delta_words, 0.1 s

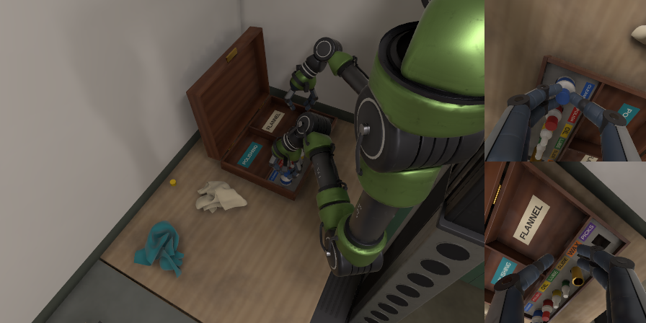R 183 863 923, 1 100 0, 98 -1 18, 34, tips 0 -26 145, 12 25 146, -12 25 147. L 113 903 650, 5 100 -1, -97 5 25, 9, tips 0 13 144, 12 -13 146, -12 -13 146. Base. Camera 983, -3 79 61, 100 3 0

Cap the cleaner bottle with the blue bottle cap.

R right 0 open 1t500501500i500500500m500500500 L up 6 near 1 tipaway 0 close 9t500481491i500517493m500517493 B500500500
